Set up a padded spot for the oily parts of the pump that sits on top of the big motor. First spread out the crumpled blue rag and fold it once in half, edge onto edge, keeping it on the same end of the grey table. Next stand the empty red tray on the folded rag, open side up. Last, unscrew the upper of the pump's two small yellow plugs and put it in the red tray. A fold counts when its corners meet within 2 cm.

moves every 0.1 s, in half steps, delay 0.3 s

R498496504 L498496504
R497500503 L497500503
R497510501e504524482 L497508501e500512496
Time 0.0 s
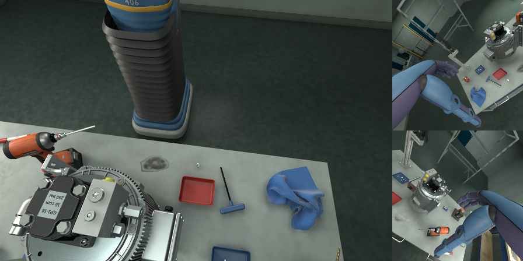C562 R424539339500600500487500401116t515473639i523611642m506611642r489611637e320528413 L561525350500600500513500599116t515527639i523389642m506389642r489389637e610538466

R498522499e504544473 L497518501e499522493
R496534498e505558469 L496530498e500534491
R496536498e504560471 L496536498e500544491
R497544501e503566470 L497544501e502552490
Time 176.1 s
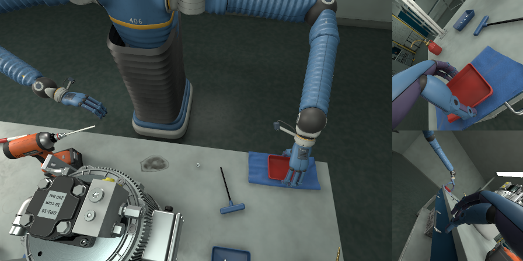C562 R401700373558579480574439474030t515519644i523564642m506564642r490565637e256631449 L596704313500600500513500599092t515510642i523403642m506403642r489402637e630629453

hold
L499498502
L499496502
hold
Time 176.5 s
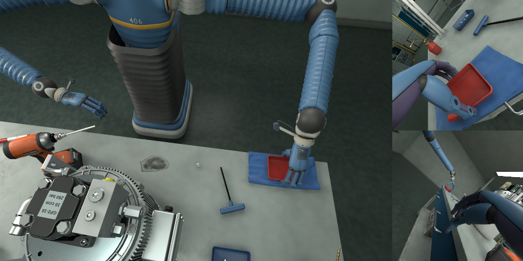C562 R401700373558579480574439474030t515519644i523564642m506564642r490565637e256631449 L596704313500600500513500599092t516509642i523403642m506402642r489402637e630629453

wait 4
Lt500487502i500509501m500505500r500503500
Lt501500500i500500501m500501500r500500501
Lt500501500i500499500m500499500r500499500
hold
Lt500499501i500499500m500499500r500499500
L497494501t500500501i500499500m500499500r500498500
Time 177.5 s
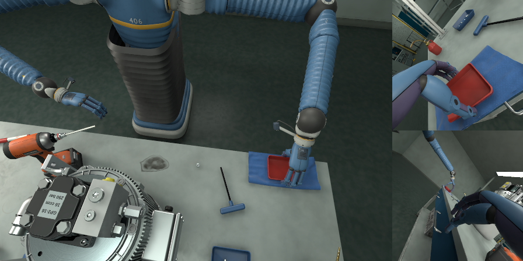C562 R401701373558579480574439474030t515519644i523564642m506564642r490565637e256631449 L596704313500600500513500599094t516511642i523402642m506402642r489401637e630629454

Lt500504501i500495500m500494500r500495500
Lt500509498i500493500m500493500r500493500
Lt500510497
Lt500506498
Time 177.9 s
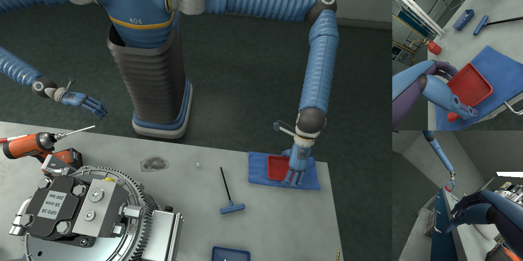C562 R401700373558579480574439474030t515519644i523564642m506564642r490565637e256631449 L596704313500600500513500599098t516513643i523400642m506400642r489399637e630629453

hold
Lt500501500
hold
hold
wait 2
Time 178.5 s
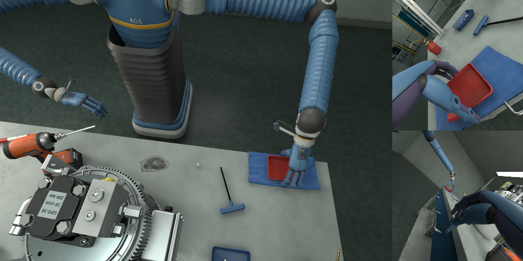C562 R401700373558579480574439474030t515519644i523564642m506564642r490565637e256631449 L596704313500600500513500599115t515523640i523393642m506393642r489393637e630629453

L499474502
L499450502
L497434501
L495430502
L488430501496504498500
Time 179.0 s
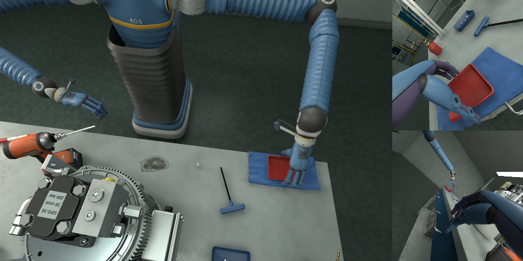C562 R401701373558579480574439474030t515519644i523564642m506564642r490565637e256631449 L596701313500600500513500599115t515524640i523393642m506393642r489393637e630629454

L479434502493508497500
L465438504485514493500
L452440504478520490500
L445442505475524488500
